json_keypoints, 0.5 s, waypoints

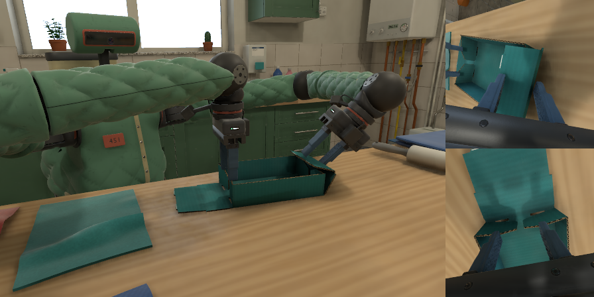R 630 14 63, 0 0 -100, -86 51 0, 58. L 736 205 67, -53 -41 -75, 40 66 -64, 45. Base. Camera 1061 -416 295, -69 66 -29, 70 72 -3
{"right": {"points": [630.0, 13.9, 183.1, 663.3, -6.2, 63.0, 596.2, 34.1, 63.2]}, "left": {"points": [799.4, 253.6, 156.6, 749.2, 226.3, 46.1, 723.3, 183.3, 87.7]}, "base": [0.0, 0.0, 0.000]}

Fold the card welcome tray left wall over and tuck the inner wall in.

{"right": {"points": [628.7, 14.3, 174.6, 662.7, -6.5, 54.5, 594.0, 34.8, 54.7]}, "left": {"points": [783.3, 199.7, 149.7, 724.4, 215.0, 42.8, 698.9, 172.1, 64.6]}}
